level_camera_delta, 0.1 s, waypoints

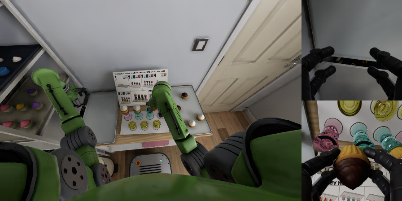R 28 585 332, -8 96 25, -97 -2 -23, 35, tips 18 -25 147, 18 26 146, -18 25 146, -18 -25 146. L -449 552 367, -2 98 21, 9 21 -97, 57, tips 18 36 147, 18 -36 147, -18 -36 147, -18 36 147. Base. Camera 781, 0 84 55, 100 0 0

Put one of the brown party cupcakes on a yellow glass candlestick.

R463504462499491501486t500506499i500492498m500494499r500507498 L500500500500500499501i500499499m500500500r500501500 B500500500
